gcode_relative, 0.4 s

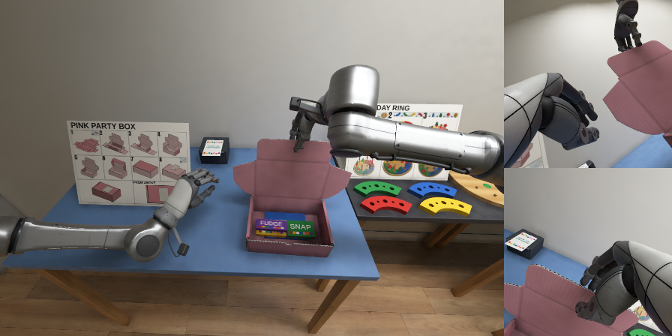R 621 -119 1095, 10 21 -97, 99 -8 9, 27, tips 15 29 134, 25 71 135, 7 72 135, -11 72 131. L 591 123 960, 76 -48 -44, -37 23 -90, 10, tips 16 -38 134, 25 -65 136, 7 -64 136, -11 -64 132. Base. Head 0 41. Camera 140 1 1427, 75 0 -66, 0 -100 0

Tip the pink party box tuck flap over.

T1 G91 G1 X0.7 Y0.6 Z-6.1 A0.0 B0.0 C0.0 S22.0
T1 M100 (thumb) 0.3 0.6 0.2
T1 M100 (index) 0.5 0.4 -0.5
T1 M100 (middle) 0.0 -2.4 0.0
T2 G91 G1 X0.0 Y0.0 Z0.0 A0.0 B0.0 C0.0 S1.7
T2 M100 (thumb) 0.1 -1.7 -0.1
T2 M100 (index) -0.2 1.5 -0.2
T2 M100 (middle) 0.0 3.6 0.1
T2 M100 (ring) 0.0 2.8 -0.9
